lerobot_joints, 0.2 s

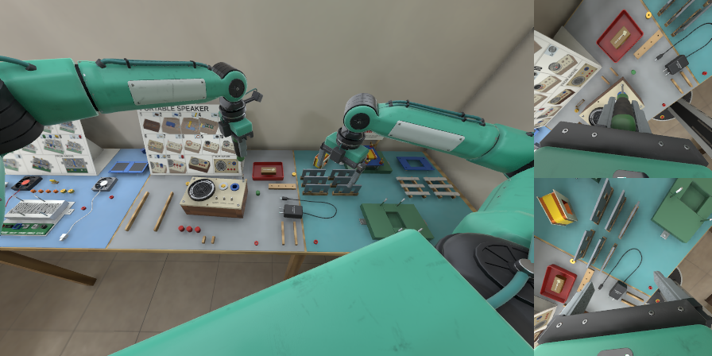R joints 76 79 -73 129 90 -94 -60, 425 -373 184, 0 0 -100, -94 -34 0, 110. L joints 109 3 -105 81 110 -78 -1, 582 -102 234, 2 -3 -100, -96 -27 -1, 29. Torso joints 624. Base. Head -20 49. Camera 129 -29 610, 62 -23 -75, -34 -94 0
{"right_j1.pos": 76.2, "right_j2.pos": 78.9, "right_j3.pos": -72.7, "right_j4.pos": 128.7, "right_j5.pos": 90.0, "right_j6.pos": -94.3, "right_j7.pos": -60.5, "right_grip.pos": 100, "left_j1.pos": 108.5, "left_j2.pos": 2.8, "left_j3.pos": -105.4, "left_j4.pos": 80.6, "left_j5.pos": 110.4, "left_j6.pos": -77.6, "left_j7.pos": -0.7, "left_grip.pos": 26, "t1.pos": 624.4, "forward.pos": 0.0, "left.pos": 0.0, "turn_left.pos": 0.0, "pan.pos": -20.1, "tilt.pos": 48.7}

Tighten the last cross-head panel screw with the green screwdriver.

{"right_j1.pos": 76.2, "right_j2.pos": 78.9, "right_j3.pos": -72.7, "right_j4.pos": 128.7, "right_j5.pos": 90.0, "right_j6.pos": -94.2, "right_j7.pos": -60.5, "right_grip.pos": 100, "left_j1.pos": 111.0, "left_j2.pos": 2.0, "left_j3.pos": -108.6, "left_j4.pos": 80.7, "left_j5.pos": 112.7, "left_j6.pos": -75.4, "left_j7.pos": 27.7, "left_grip.pos": 0, "t1.pos": 624.9, "forward.pos": 0.1, "left.pos": 0.0, "turn_left.pos": 0.0, "pan.pos": -20.2, "tilt.pos": 48.7}
